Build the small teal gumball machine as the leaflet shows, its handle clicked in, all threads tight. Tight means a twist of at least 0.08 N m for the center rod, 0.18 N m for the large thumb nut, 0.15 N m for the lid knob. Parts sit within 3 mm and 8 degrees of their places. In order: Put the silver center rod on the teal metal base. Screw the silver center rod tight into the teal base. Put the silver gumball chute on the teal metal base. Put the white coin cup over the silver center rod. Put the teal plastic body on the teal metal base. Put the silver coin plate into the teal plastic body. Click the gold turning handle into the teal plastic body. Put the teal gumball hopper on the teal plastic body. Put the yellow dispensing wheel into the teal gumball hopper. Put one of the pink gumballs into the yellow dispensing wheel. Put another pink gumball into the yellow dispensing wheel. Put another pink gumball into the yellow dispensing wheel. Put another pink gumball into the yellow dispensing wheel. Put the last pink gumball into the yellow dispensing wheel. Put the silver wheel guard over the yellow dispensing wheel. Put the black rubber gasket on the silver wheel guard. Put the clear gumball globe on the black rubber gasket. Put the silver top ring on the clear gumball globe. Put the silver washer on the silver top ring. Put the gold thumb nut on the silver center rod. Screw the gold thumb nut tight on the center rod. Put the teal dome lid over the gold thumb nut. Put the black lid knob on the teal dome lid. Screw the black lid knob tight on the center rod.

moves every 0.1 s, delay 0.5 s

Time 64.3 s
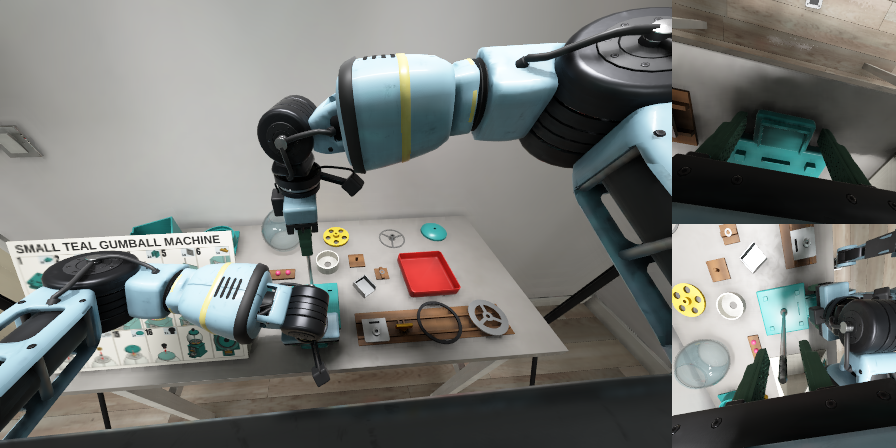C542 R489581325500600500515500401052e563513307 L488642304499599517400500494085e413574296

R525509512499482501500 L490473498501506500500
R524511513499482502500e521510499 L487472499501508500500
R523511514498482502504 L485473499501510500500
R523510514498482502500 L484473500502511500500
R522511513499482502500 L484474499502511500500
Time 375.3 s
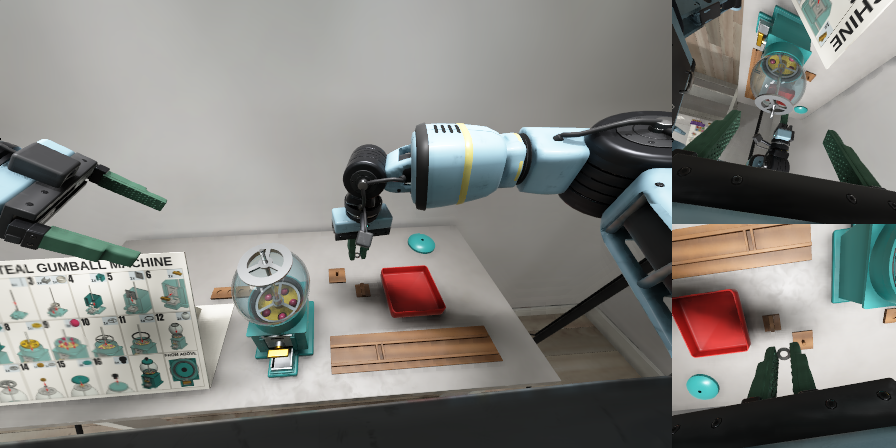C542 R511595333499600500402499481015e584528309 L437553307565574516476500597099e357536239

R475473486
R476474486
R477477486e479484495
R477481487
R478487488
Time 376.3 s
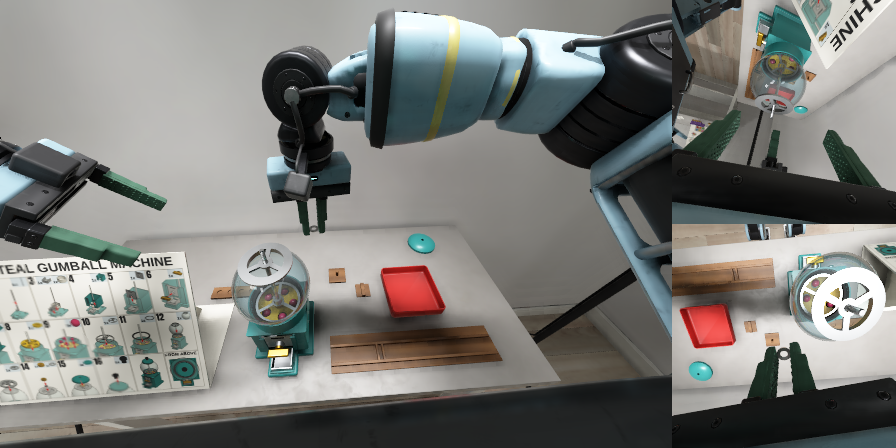C542 R489567321499600500402499479015e564513307 L437553307565574516476500597099e358536239

R482501491
R485502492
R488504494
R491505495
R495506497
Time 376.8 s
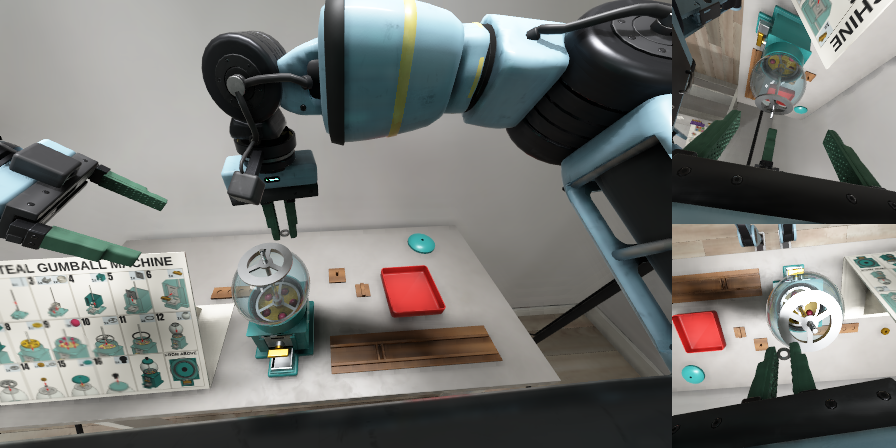C542 R477566314499600500402499479015e554512306 L437553307565574516476500597099e358536239

R498506499
R499504499
R499503499
hold
hold
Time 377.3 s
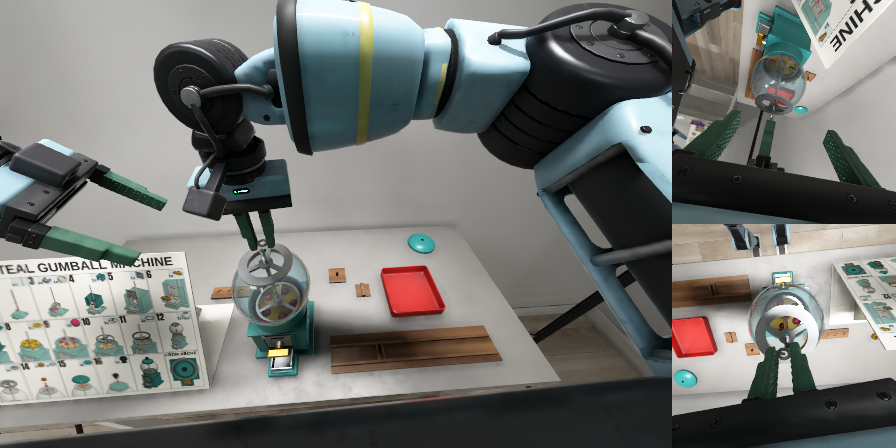C542 R471567311499600500402499479015e548513305 L437553307565574516476500597099e358536239

hold
hold
hold
R500501500
R500502500
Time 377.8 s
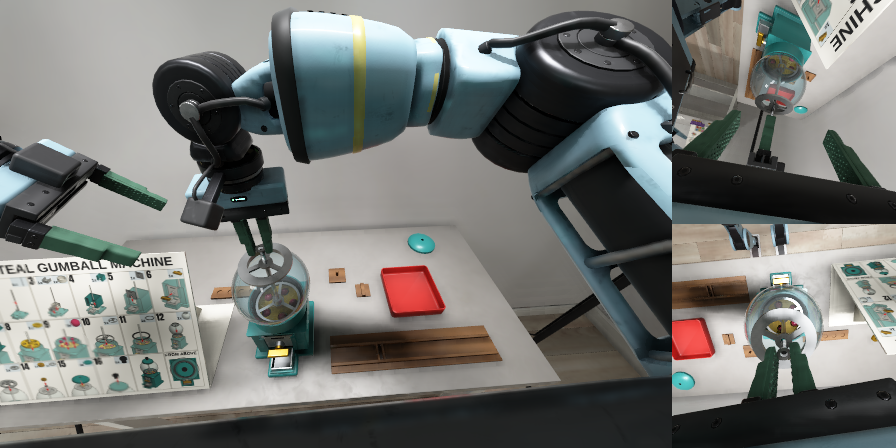C542 R471569311499600500402499479015e548513305 L437553307565574516476500597099e358536239

R500502501
R500502501
hold
hold
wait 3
R500501500
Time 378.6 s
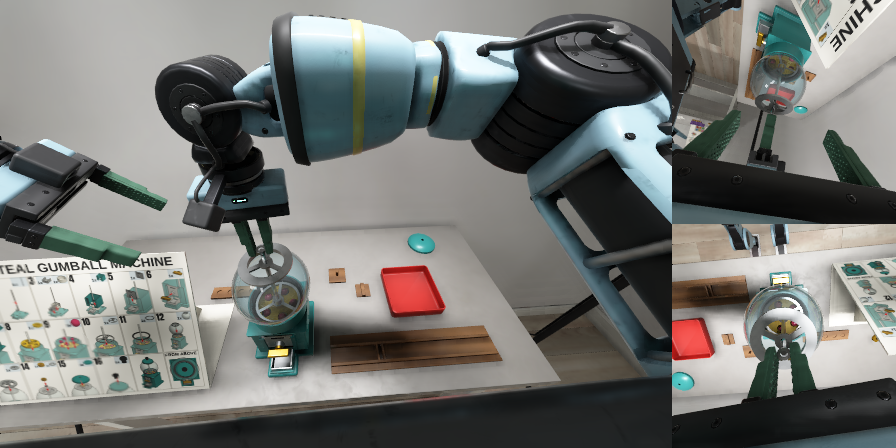C542 R471570311499600500402499479015e548514306 L437553307565574516476500597099e358536239

hold
R500502500
R500502500
R500503500
hold
R500502500
R500502500
R500502500
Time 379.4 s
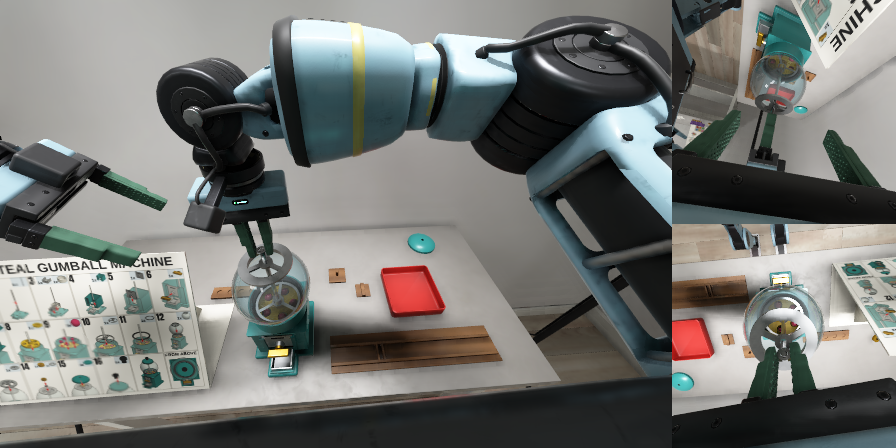C542 R471571311499600500402499479015e548514306 L437553307565574516476500597099e358536239

R500502500
R500502500e500497499
R500502500
hold
hold
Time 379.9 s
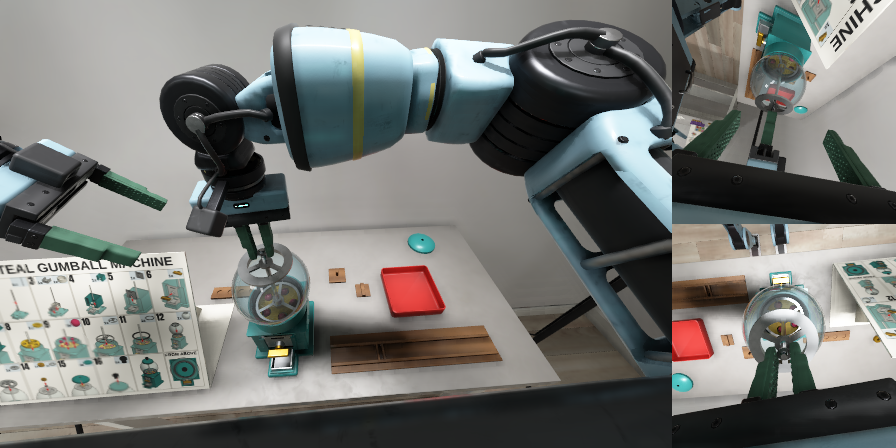C542 R471572311499600500402499479015e548515306 L437553307565574516476500597099e358536239

hold
R501501500
hold
R500500500
hold
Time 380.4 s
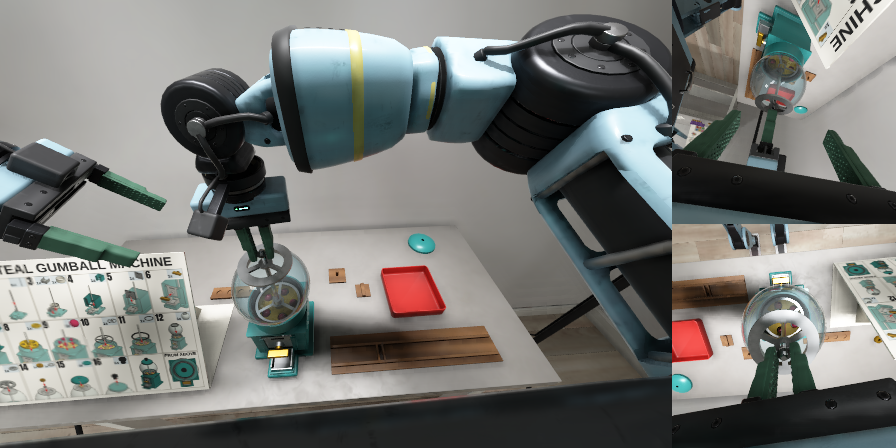C542 R471572311499600500402499479015e548514305 L438553307565574516476500597099e358536239

R500500500
R500501500
R500502500
R500503500
R500503500
R500503500
R500504500
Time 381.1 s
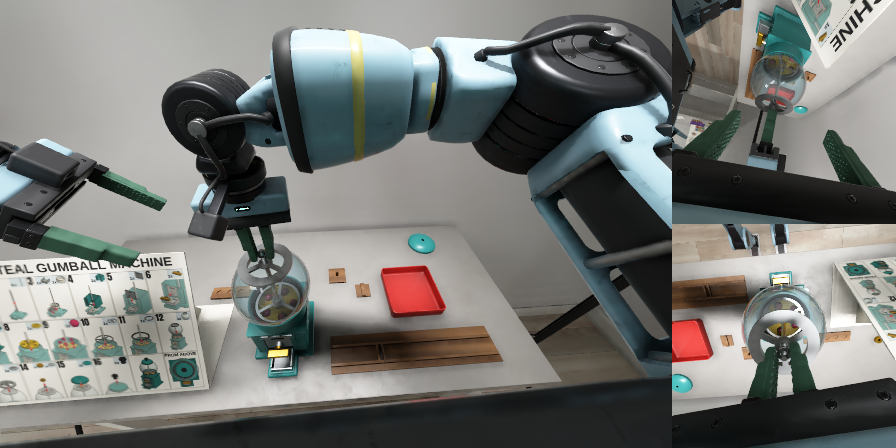C542 R471573311499600500402499479015e548514306 L437553307565574516476500597099e358536239

R500504500
R500504500
R500504500
R500503500
R500502500
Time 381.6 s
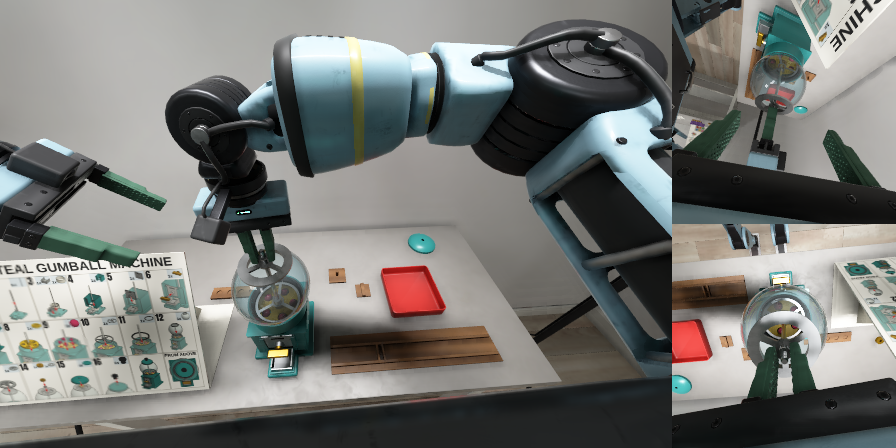C542 R471575311499600500402499479015e548515306 L437553307565574516476500597099e358536239

R500502500
hold
R500501500
R500501500500500500515
R500500500500500500513
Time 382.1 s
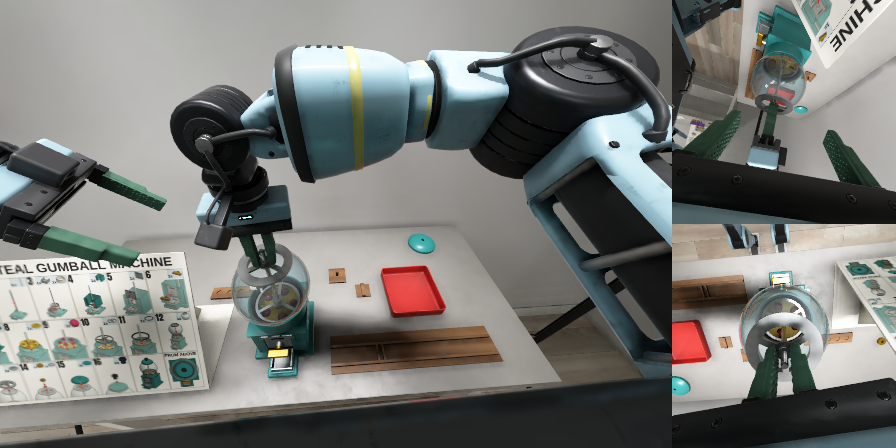C542 R471576311499600500402499479015e548516306 L437553307565574516476500597099e358536239

hold
hold
hold
hold
R500498500
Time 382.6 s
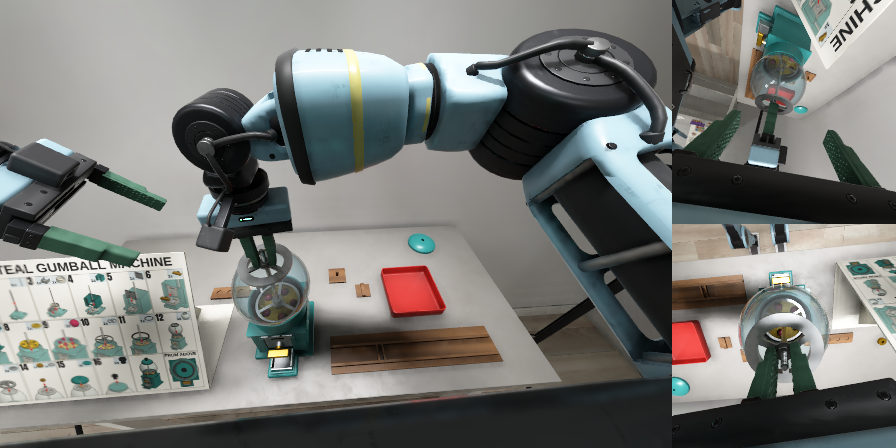C542 R471577311499600500402499479029e548516306 L437553307565574516476500597099e358536239

R500495500
R500490500
R501487500500500500503
R504484500
R509484501500500500503
R515485501
R521487501500500500504
